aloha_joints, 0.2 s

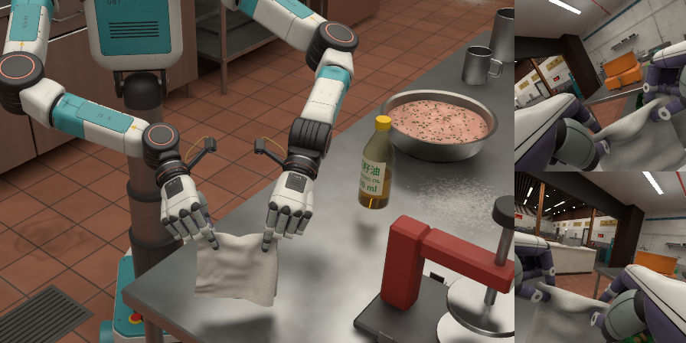R joints 71 7 -94 72 1 -48 119, 674 150 162, 43 47 -77, 90 -16 41, 0, tips 16 43 121, 17 58 121, 7 33 72, -8 29 65, -17 31 57. L joints 58 50 -66 77 74 -20 13, 689 244 163, 34 -35 -87, -89 16 -42, 0, tips 16 -44 120, 16 -59 122, 7 -33 70, -8 -29 64, -18 -31 57. Torso joints 505. Camera 1591 122 914, -83 10 -55, 11 99 1
[1.011, 0.877, -1.150, 1.348, 1.297, -0.342, 0.220, 0.00, 0.016, -0.044, 0.120, 0.016, -0.059, 0.122, 0.007, -0.033, 0.070, -0.008, -0.029, 0.064, -0.018, -0.031, 0.057, 1.246, 0.126, -1.643, 1.253, 0.017, -0.837, 2.079, 0.00, 0.016, 0.043, 0.121, 0.017, 0.058, 0.121, 0.007, 0.033, 0.072, -0.008, 0.029, 0.065, -0.017, 0.031, 0.057, 0.505]

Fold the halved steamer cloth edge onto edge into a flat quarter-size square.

[1.011, 0.877, -1.150, 1.348, 1.297, -0.342, 0.221, 0.00, 0.017, -0.056, 0.114, 0.019, -0.041, 0.115, 0.007, -0.033, 0.071, -0.009, -0.029, 0.063, -0.017, -0.031, 0.057, 1.246, 0.127, -1.643, 1.253, 0.017, -0.837, 2.079, 0.00, 0.016, 0.047, 0.118, 0.018, 0.052, 0.119, 0.007, 0.033, 0.071, -0.008, 0.029, 0.063, -0.016, 0.031, 0.058, 0.505]
